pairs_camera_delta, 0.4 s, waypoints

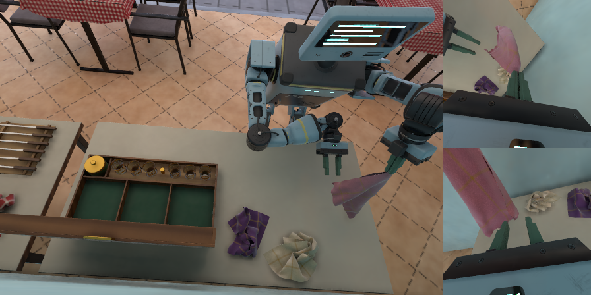R 445 101 934, -4 99 -13, -100 -4 -5, 35. L 509 64 698, 4 75 66, 38 60 -71, 2. Base. Camera 1022, 6 -50 -86

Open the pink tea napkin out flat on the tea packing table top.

R: position x=+8 y=+20 z=-9 rotation rx=-0.6 ry=+1.1 rz=+2.1 grip=-1 | L: position x=+0 y=+0 z=+0 rotation rx=+0.0 ry=-0.1 rz=+0.0 grip=-1 | base forward=+0 left=+0 turn_left=+0.0
